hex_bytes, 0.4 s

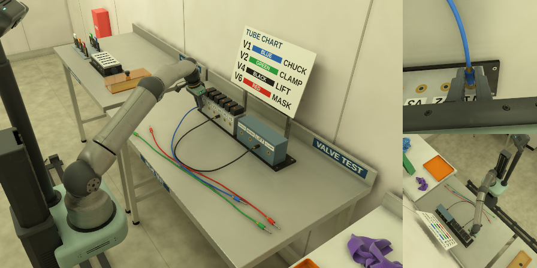R -11 839 1462, 20 97 13, -55 0 84, 13. Base. Camera 907, 0 57 82, 100 0 0

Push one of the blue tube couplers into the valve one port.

793807823800800800FFF800800800
